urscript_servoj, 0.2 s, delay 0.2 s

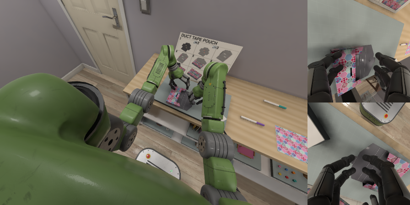R joints -21 7 70 38 121 148 18, 539 -18 74, 2 4 -100, -55 84 2, 17, tips 19 -16 147, 18 16 147, -18 16 147, -18 -16 146. L joints 4 15 62 32 163 134 -130, 604 101 82, 4 -52 -85, 5 -85 52, 80, tips 19 48 147, 18 -49 146, -18 -48 147, -18 48 147. Torso joints 593. Base. Camera 91 33 645, 46 26 -85, 49 -87 0
servoj([-0.3581, 0.1157, 1.2289, 0.6620, 2.1203, 2.5881, 0.3095]) # right
rq_move(221) # right
set_thumb([0.019, -0.016, 0.147]) # right
set_index([0.018, 0.016, 0.147]) # right
set_middle([-0.018, 0.016, 0.147]) # right
set_ring([-0.018, -0.016, 0.146]) # right
servoj([0.0666, 0.2570, 1.0821, 0.5593, 2.8460, 2.3399, -2.2704]) # left
rq_move(92) # left
set_thumb([0.019, 0.048, 0.147]) # left
set_index([0.018, -0.049, 0.146]) # left
set_middle([-0.018, -0.048, 0.147]) # left
set_ring([-0.018, 0.048, 0.147]) # left
set_torso([0.593])
set_base([0.000, 0.000, 0.0000])

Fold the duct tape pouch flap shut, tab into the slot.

servoj([-0.3380, 0.1524, 1.1776, 0.6827, 2.1326, 2.6323, 0.6651]) # right
set_index([0.018, 0.017, 0.147]) # right
set_ring([-0.018, -0.016, 0.147]) # right
servoj([0.0728, 0.2543, 1.0492, 0.5763, 2.8680, 2.3203, -2.2681]) # left
rq_move(65) # left
set_thumb([0.019, 0.047, 0.147]) # left
set_index([0.018, -0.062, 0.146]) # left
set_middle([-0.018, -0.063, 0.146]) # left
set_base([0.000, 0.000, 0.0002])
